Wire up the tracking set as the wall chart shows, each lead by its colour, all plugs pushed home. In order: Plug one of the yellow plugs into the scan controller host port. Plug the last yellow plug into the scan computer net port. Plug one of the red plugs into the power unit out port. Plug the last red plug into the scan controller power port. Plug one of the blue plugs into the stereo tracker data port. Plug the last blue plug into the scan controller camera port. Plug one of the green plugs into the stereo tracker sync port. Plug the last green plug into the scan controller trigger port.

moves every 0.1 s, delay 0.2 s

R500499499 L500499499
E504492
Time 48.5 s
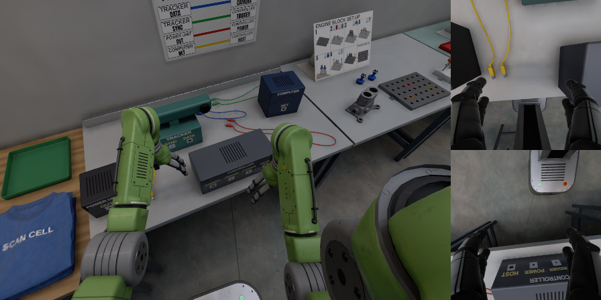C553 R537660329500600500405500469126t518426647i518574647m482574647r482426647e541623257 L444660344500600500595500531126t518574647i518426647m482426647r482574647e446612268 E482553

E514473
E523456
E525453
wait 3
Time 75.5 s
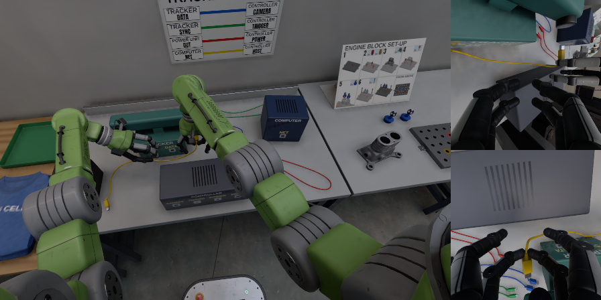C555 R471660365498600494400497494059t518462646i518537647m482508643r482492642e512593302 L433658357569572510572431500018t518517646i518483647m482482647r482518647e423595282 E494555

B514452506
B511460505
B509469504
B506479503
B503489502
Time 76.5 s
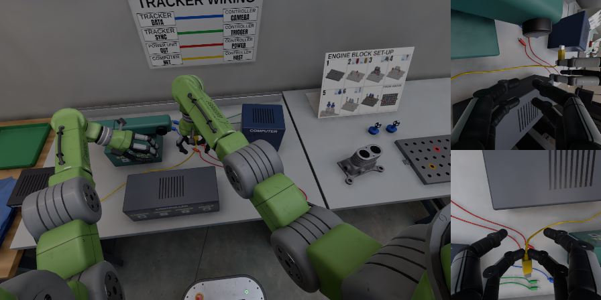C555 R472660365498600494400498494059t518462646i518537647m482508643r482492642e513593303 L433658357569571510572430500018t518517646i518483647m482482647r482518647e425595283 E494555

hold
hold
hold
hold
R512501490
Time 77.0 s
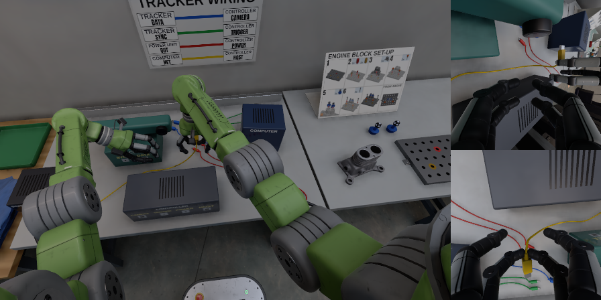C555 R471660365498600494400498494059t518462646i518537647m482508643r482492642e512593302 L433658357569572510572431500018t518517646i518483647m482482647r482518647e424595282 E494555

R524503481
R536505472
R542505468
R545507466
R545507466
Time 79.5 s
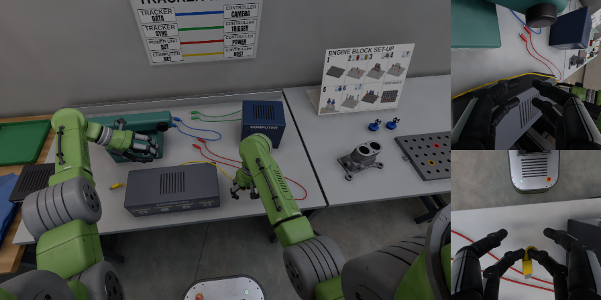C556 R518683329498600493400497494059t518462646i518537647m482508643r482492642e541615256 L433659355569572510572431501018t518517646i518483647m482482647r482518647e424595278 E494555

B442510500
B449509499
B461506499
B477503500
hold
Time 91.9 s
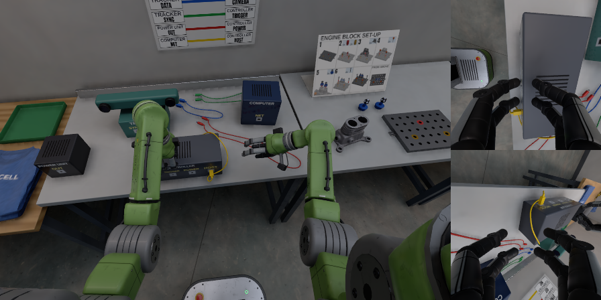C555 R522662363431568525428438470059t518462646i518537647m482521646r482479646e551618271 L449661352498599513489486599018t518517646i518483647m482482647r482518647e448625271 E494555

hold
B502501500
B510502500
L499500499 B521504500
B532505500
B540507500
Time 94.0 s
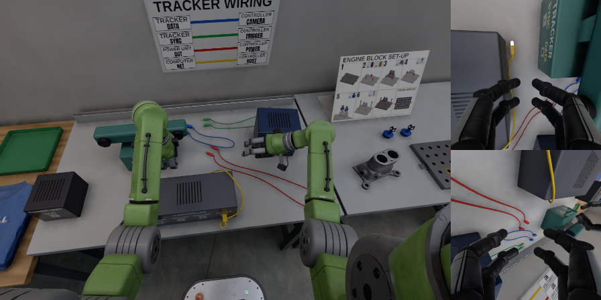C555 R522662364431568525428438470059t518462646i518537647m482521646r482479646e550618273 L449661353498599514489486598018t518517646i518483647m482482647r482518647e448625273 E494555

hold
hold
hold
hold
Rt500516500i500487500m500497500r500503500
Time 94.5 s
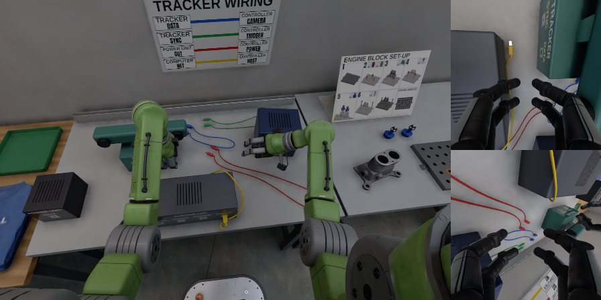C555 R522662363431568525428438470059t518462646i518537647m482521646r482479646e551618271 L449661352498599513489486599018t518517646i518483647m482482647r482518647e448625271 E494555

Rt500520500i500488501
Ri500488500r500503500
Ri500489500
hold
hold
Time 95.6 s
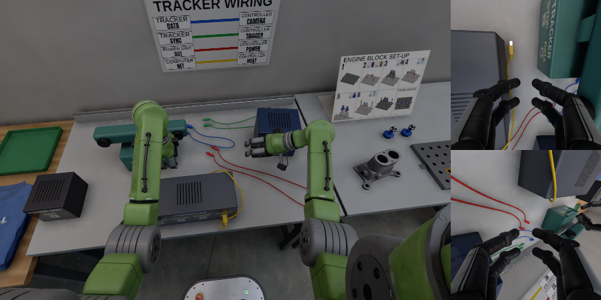C555 R522662363431568525428438470020t518482646i518518647m482518646r482482646e551618271 L449661352498599513489487599018t518517646i518483647m482482647r482518647e448625271 E494555

R476506495488493499500
R470507495484491499500
R471508496483490499500
R473507496482490499500
R474507495482489499500
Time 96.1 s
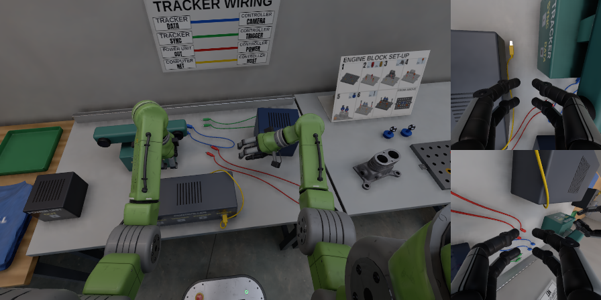C555 R513665362430571507430434474020t518482646i518518647m482518646r482482646e549614283 L449661353498599513489486599018t518517646i518483647m482482647r482518647e448625272 E494555

R474507495482489500500
R473507495483490500500e488487544 Le500499501
R472507495484491501500
R474507495487493501500
R483503496492496500500
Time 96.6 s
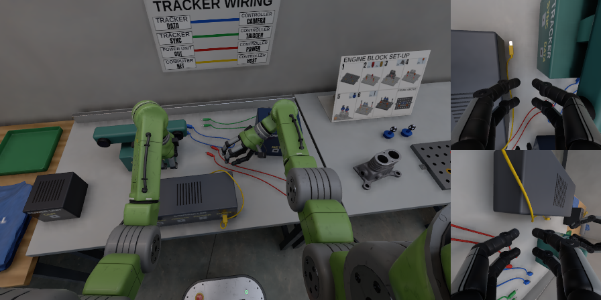C555 R499669358433568471434427483020t518482646i518518647m482518646r482482646e543605304 L449661352498599513489486599018t518517646i518483647m482482647r482518647e448625271 E494555

hold
hold
R501499498501500500500
hold
hold
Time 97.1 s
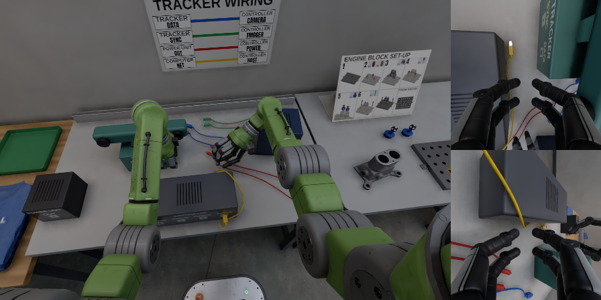C555 R494670357434564461435425487020t518482646i518518647m482518646r482482646e541602309 L449660352498599513489486599018t518517646i518483647m482482647r482518647e449625271 E494555

hold
hold
hold
R501498499
hold
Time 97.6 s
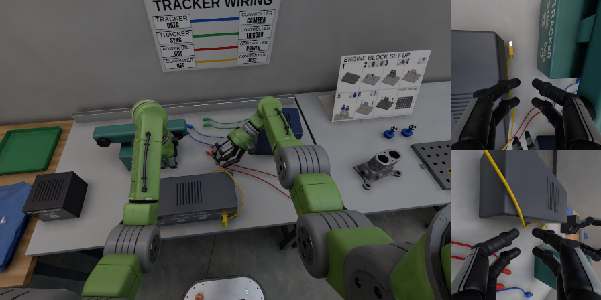C555 R493670357434564461435425487020t518482646i518518647m482518646r482482646e541602309 L449660352498599513489487599018t518517646i518483647m482482647r482518647e449625271 E494555

hold
hold
R495505495
R490511492
R488514489
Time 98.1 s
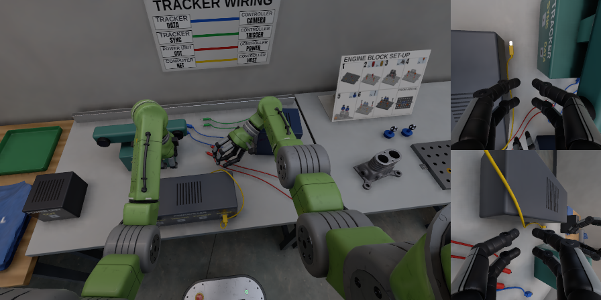C555 R493671357434564461435425487020t518482646i518518647m482518646r482482646e541603309 L449660352498599513489487599018t518517646i518483647m482482647r482518647e448625271 E494555

R489511491
R490509491
R492506494
R496504496
R499501498
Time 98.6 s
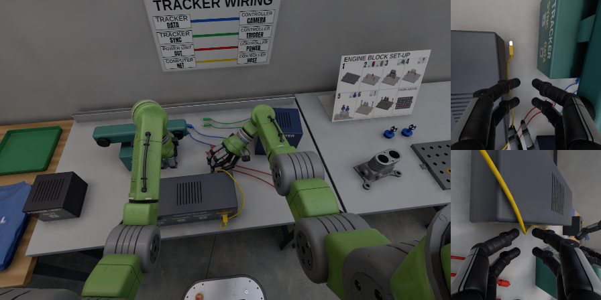C555 R488677353434564461435425487020t518482646i518518647m482518646r482482646e538606307 L449660352498599513489486599018t518517646i518483647m482482647r482518647e449625271 E494555

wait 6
R500499498
hold
hold
Rt500520494i500484494
Rt500526490i500482493
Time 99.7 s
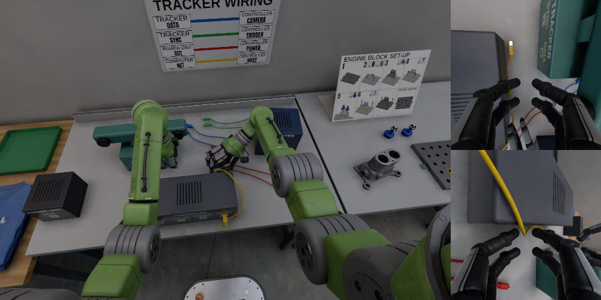C555 R487677353434564461435425487020t518482646i518518647m482518646r482482646e538607306 L449660352498599513489487599018t518517646i518483647m482482647r482518647e449625271 E494555

Rt500522490i500483492
Ri500483491
hold
hold
hold
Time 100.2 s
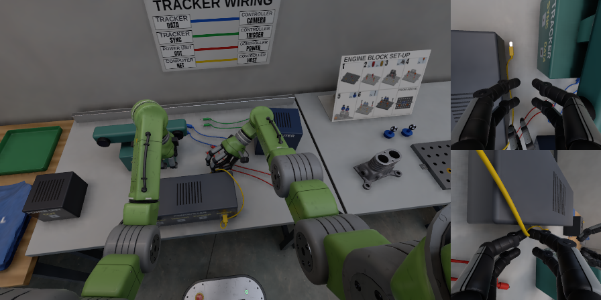C555 R487677353434564461435425487000t519496643i518510643m482518646r482482646e538607306 L449660352498599513489487599018t518517646i518483647m482482647r482518647e449625271 E494555

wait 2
R502490505505500501500
R504482512510500501500
R506478517512500501500
R507479519512500501500
R507480521511500502500
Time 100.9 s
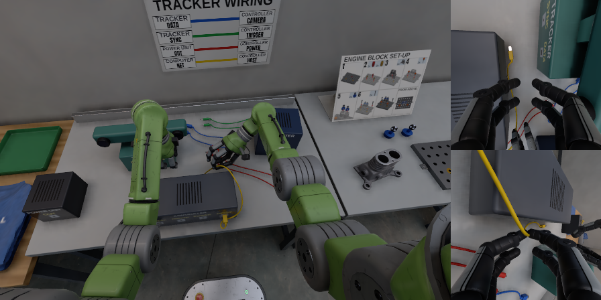C555 R489672358433567468436426479000t519497643i518510643m482518646r482482646e539607304 L449660352498599513489487599018t518517646i518483647m482482647r482518647e449625271 E494555

R508482521510500501500
R509483522510500501500
R510485523510500500500i500483491
R512487524510501498500
R514489525511501496500
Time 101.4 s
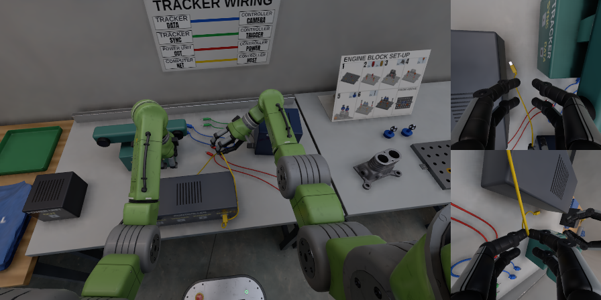C555 R493664369432571480437430466000t519497643i518510643m482518646r482482646e541605306 L449660352498599513489486599018t518517646i518483647m482482647r482518647e448625271 E494555

R515492525512501495500
R516494526512501494500
R517496524512501492500
R516496522511502492500
R510496515507501495500
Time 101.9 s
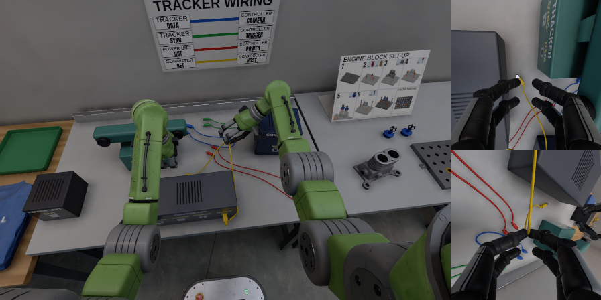C555 R502663381439579495431444454000t519497643i518510643m482518646r482482646e543605307 L449660353498599513489486598018t518517646i518483647m482482647r482518647e448625272 E494555

R504496509
hold
R500494505501501500500
hold
hold
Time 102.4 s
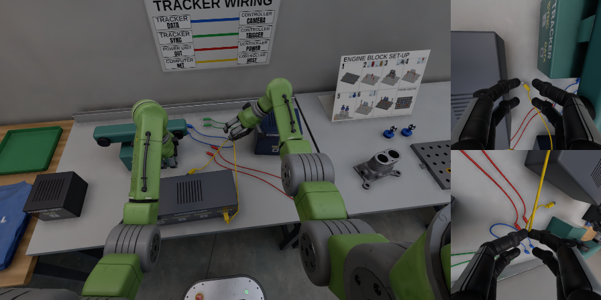C555 R505663383443582500428450452000t519497643i518510643m482518646r482482646e543606307 L449660353498599513489486599018t518517646i518483647m482482647r482518647e448625272 E494555

R499495504
hold
R500497502501500499500e499493502
R505504496501500496500e499499495
R510512490502501492500
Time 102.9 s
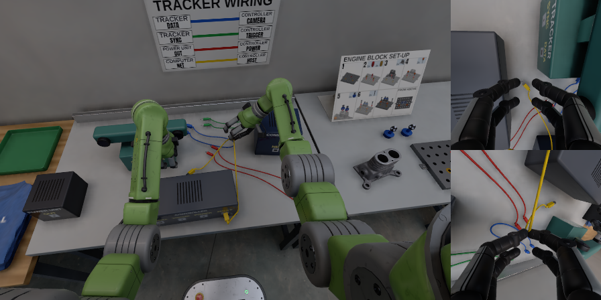C555 R505664383444583500428451452000t519497643i518510643m482518646r482482646e543606306 L449661353498599513489487599018t518517646i518483647m482482647r482518647e448625272 E494555

R514520484502503490500
R515521481503506490500
R516520482506510491500
R516517485508513493500
R515514488509516496500
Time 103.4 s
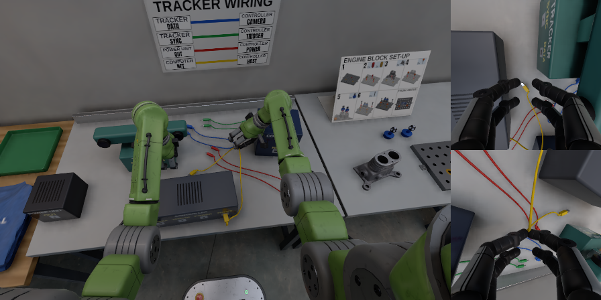C555 R512674377457590510417465456000t519497643i518509643m482518646r482482646e543615293 L449662352498599513489487599018t518517646i518483647m482482647r482518647e449625270 E494555

R513511492509517497500
R512510494510517498500
R511510495510517498500
R512510494510517498500
R511509494510516498500
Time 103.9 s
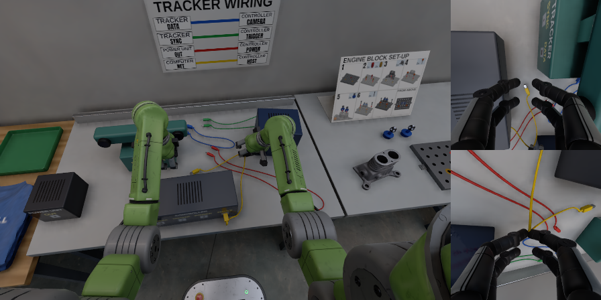C555 R519680374469588535406476477000t519497643i518509643m482518646r482483646e544625275 L449662352498599513489487599018t518517646i518483647m482482647r482518647e448625271 E494555

R510509493509515498500
R508507494508513498500
R505504497505508499500
hold
hold
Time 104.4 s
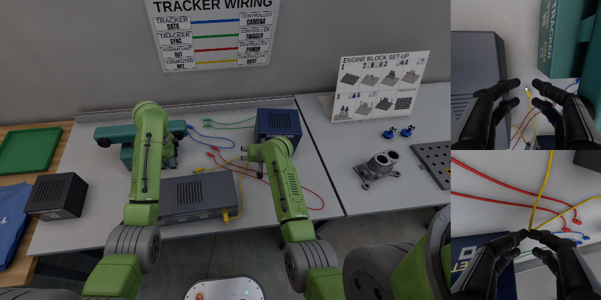C555 R524684372482583553402480497000t519497643i518509643m482518646r482482646e544629263 L449661353498599513489486599018t518517646i518483647m482482647r482518647e448625271 E494555

hold
hold
R500499498t499503498i500492498m500503500r500496500
Rt499478504i500515504
Rt499477504i500516504
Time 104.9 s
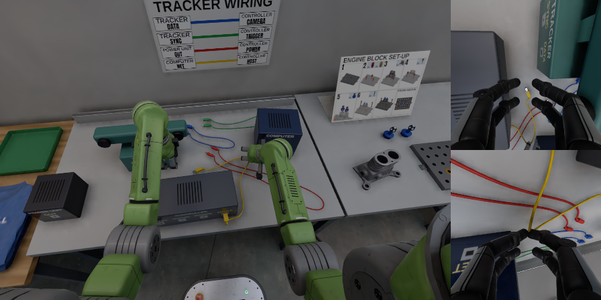C555 R524684372482583553402480497000t519497643i518510643m482519646r482482646e544629262 L449662352498599513489487599018t518517646i518483647m482482647r482518647e448625271 E494555

Rt500477503
Rt500482501i500514501
Ri500513500
Rt500493500i500512500
hold
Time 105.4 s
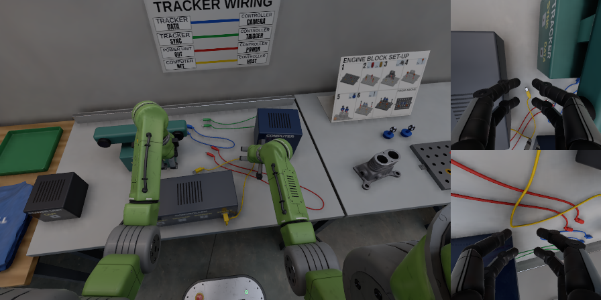C555 R524684372482583553402480497050t518465647i518530647m482521646r482479646e544629262 L449662352498599513489487599018t518517646i518483647m482482647r482518647e448625271 E494555

hold
hold
R500492495499497505500 L510496504498495501500
R500485491497493509500 L522493509495489501500
R501480490496490513500 L533489514492483502500
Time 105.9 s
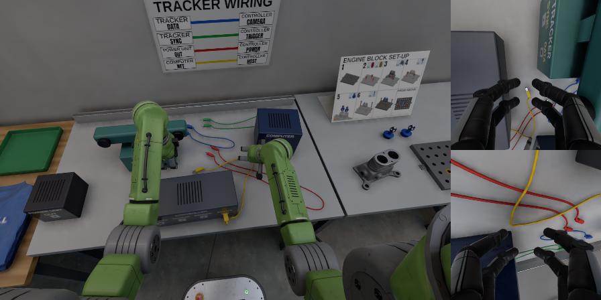C555 R524683372479583552403478496059t518463647i518537647m482521646r482479646e545629262 L450661353498599512487488598018t518517646i518483647m482482647r482518647e449624272 E494555

R502480491496488516500 L537489516490480504500
R502480490497487518500 L533489515492482504500
R501480490498487518500 L526491510494487503500
R500480490498488518500 L514495504497493501500
R500479489498488518500 L504497500
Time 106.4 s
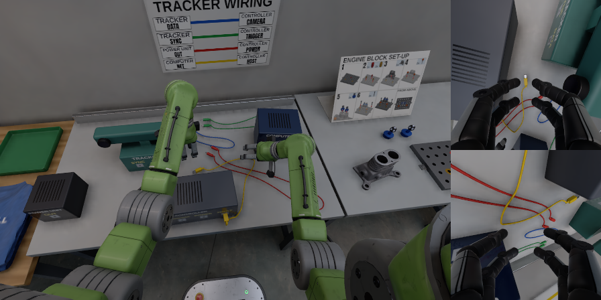C555 R523673366449576541414453479059t518463647i518538647m482521646r482479646e547627263 L465657360491600496460499591018t518517646i518483647m482482647r482518647e457611287 E494555

R500480489499490516500
R500482491500492513500 L498499498501500500500
R500489494500495508500
hold
L500499499
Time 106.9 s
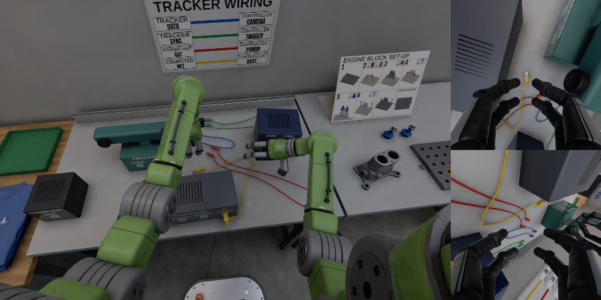C555 R524664362427561530432434469059t518463647i518538647m482521646r482479646e551625268 L467656360490599496457500590018t518517646i518483647m482482647r482518647e458610288 E494555

hold
hold
hold
R498499498
R498500499
hold
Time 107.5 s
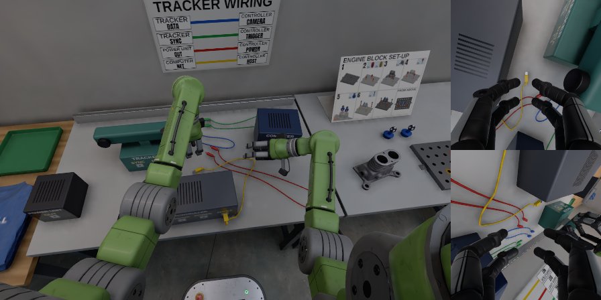C555 R523664362426561530433433468059t518463647i518538647m482521646r482479646e551625268 L467656360490599496457500590018t518517646i518483647m482482647r482518647e458610288 E494555

hold
hold
L498513499500499500500
L497527499
L497541498500498500500
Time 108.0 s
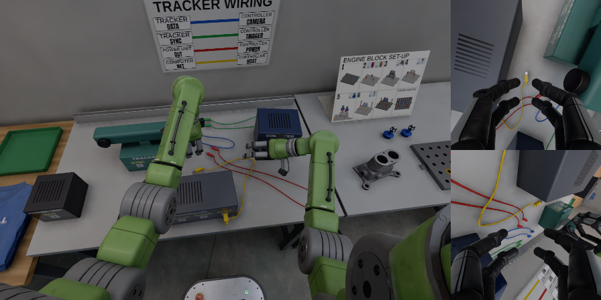C555 R523664362426561530433433468059t518463647i518538647m482521646r482479646e551625268 L467658360490599496457500590018t518517646i518483647m482482647r482518647e458610288 E494555

R499499499 L497546498500498499500
L496550498500498499500
L496548499501498500500
L497541498
L499531498501499500500
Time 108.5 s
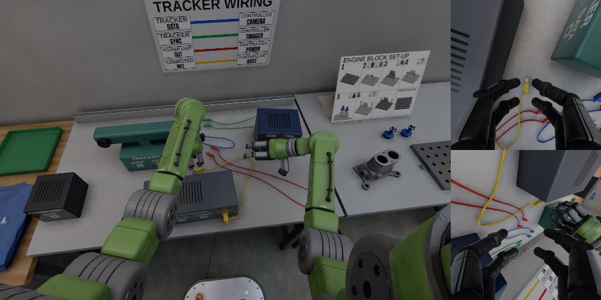C555 R523664362426561530432433468059t518463647i518538647m482521646r482479646e551625268 L465681360491599494454501589018t518517646i518483647m482482647r482518647e457618287 E494555

L499517499
L499506499
hold
hold
hold
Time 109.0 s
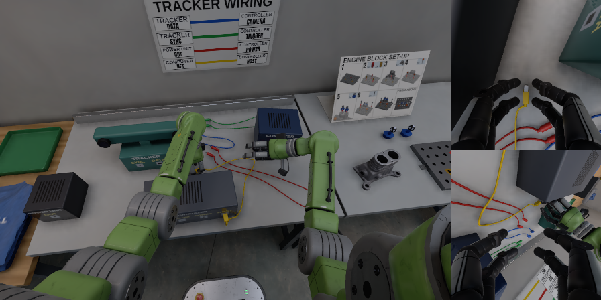C555 R523664362426561530432433468059t518463647i518538647m482521646r482479646e551625268 L465690360491599494453501588018t518517646i518483647m482482647r482518647e457620287 E494555

hold
L500499500
hold
hold
hold
L499505499503501495500
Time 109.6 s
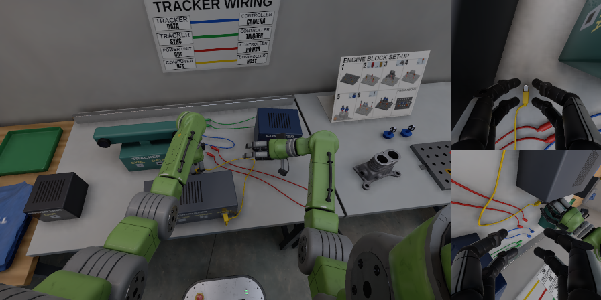C555 R523664362426561530433433468059t518463647i518538647m482521646r482479646e551625268 L465690360491599495453500588018t518517646i518483647m482482647r482518647e457620287 E494555

L499511498505502491500
L498514497504502492500
L499512499
L499510499
L500508499
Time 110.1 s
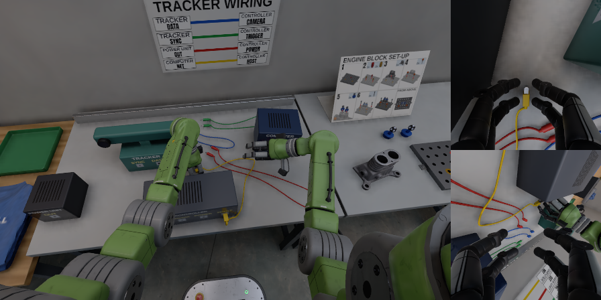C555 R523664362426561530432433468059t518463647i518538647m482521646r482479646e551625268 L465695360500600499455501589018t518517646i518483647m482482647r482518647e455623284 E494555

hold
hold
hold
Lm500516494r500483493
Lm500518493r500482493
Lm500517492
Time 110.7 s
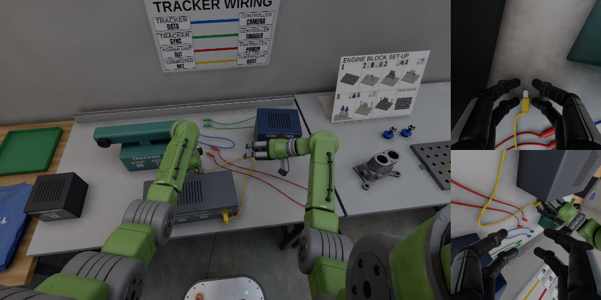C555 R523664362426561530433433468059t518463647i518538647m482521646r482479646e551625268 L465697360500600500455500589018t518517646i518483647m482482647r482518647e454623285 E494555

Lm500517492r500489495
hold
Lr500488495
Lm500515493
hold
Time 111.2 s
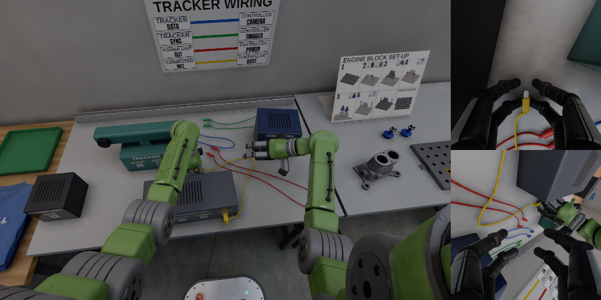C555 R523664362426561530433433468059t518463647i518538647m482521646r482479646e551625268 L465697360500600499455500589017t518517646i518484647m482489644r482513645e454623285 E494555

hold
R491499504498498501500 L500487499
R482499509497495502500 L500473499501498499500
R479498511497494502500 L501461501501491498500
R481498509497495502500 L503461502501483496500
R488498505 L506468504501472494500
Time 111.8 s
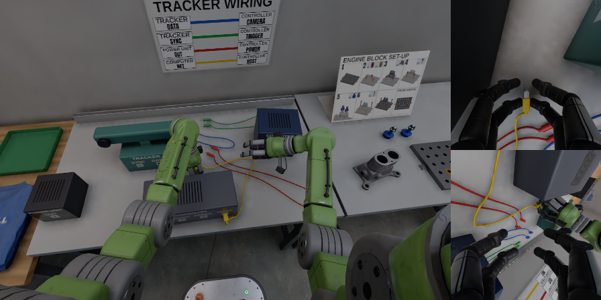C555 R518664365424560525435431467059t518463647i518538647m482521646r482479646e551624274 L465690360501600500453500588018t518517646i518483647m482489644r482513645e454622283 E494555

L507479503500463492500
L508486504499459491500
R500499498 L509489505499458490500
L510491506498458489500
L511493506496459488500
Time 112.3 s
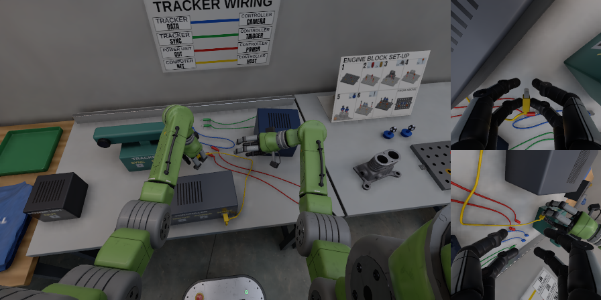C555 R514664366422559521437430467059t518463647i518538647m482521646r482479646e551623277 L469678363511599505413508549018t518517646i518483647m482489644r482513645e453619283 E494555

L511494507495459488500
Re500499502 L511495506494459488500e498500501
L510495506493459487500
L511495506492460486500
L511495506491460486500
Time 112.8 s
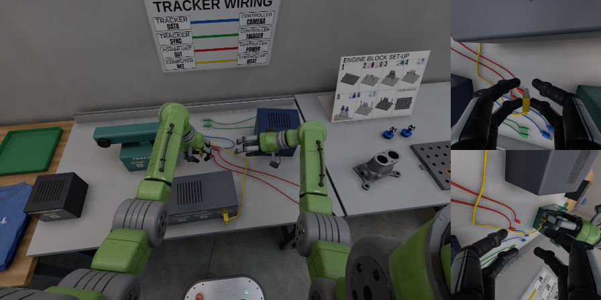C555 R514664366422559521437430467059t518463647i518538647m482521646r482479646e551623277 L475675367526596510406527478018t518517646i518483647m482489644r482513645e452618283 E494555

L511495506490461486500
L510495506489462485500
L510495506488462485500
L510496506486462484500
L511496506485463483500
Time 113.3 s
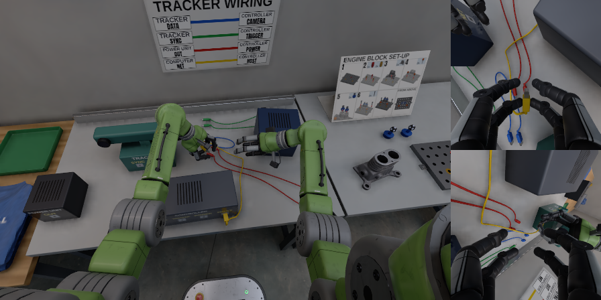C555 R514664366422559521437430467059t518463647i518538647m482521646r482479646e551622277 L482672371540590517452536420018t518517646i518483647m482489644r482513645e451617283 E494555

L511495506484464483500
L511495506483465483500
L511495506482465482500
L511495506481466482500
L511495506480467482500
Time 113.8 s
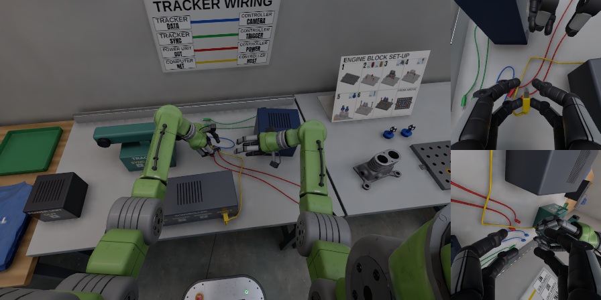C555 R514664366422559521437430467059t518463647i518538647m482521646r482479646e551622277 L488670374553582522520513403018t518517646i518483647m482489644r482513645e450615283 E494555

L512495507479468481500
Re500499502 L512495507479468481500e500499504
L513494508478469481500e501498505
L515495508477471480500e501496507
L515494508476472480500e502494509
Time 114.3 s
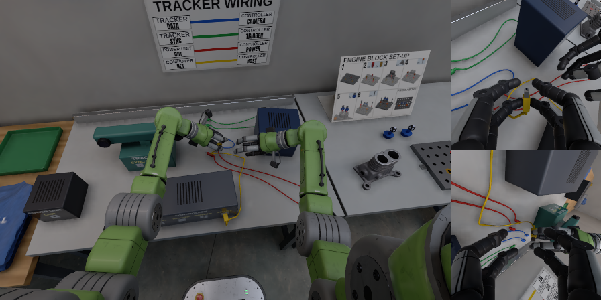C555 R515664366422559521437430467059t518463647i518538647m482521646r482479646e551622277 L494668379564572527567466434018t518517646i518483647m482489644r482513645e450613285 E494555

Re500502502 L514494508479476482500
L512495506483482486500
L507497503490490492500
hold
hold
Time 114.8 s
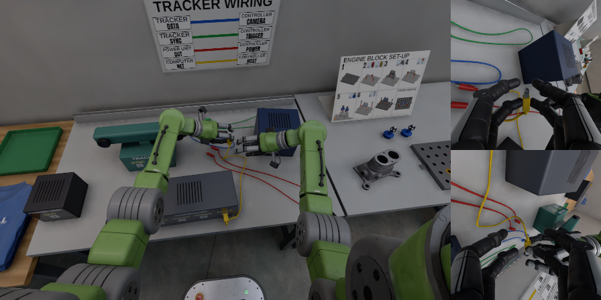C555 R514664366422559521437430467059t518463647i518538647m482521646r482479646e551622277 L502665383572562531568429482018t518517646i518483647m482489644r482513645e451611288 E494555

L500499498501500500500
hold
L500499499
hold
L499499499
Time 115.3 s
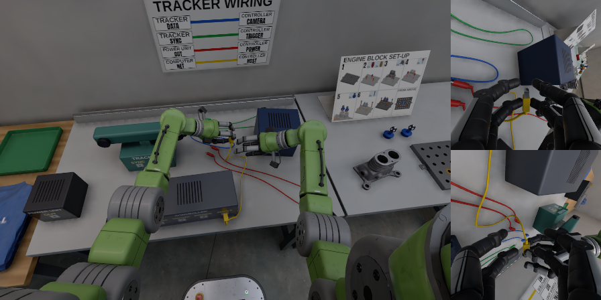C555 R514664366422559521437430467059t518463647i518538647m482521646r482479646e551623277 L502665384572562531568429484018t518517646i518483647m482489644r482513645e451611288 E494555

R500499499
hold
R500499499
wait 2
R491503502499502497500
R482507504498504493500
R478509504498504493500
R481509503499503495500
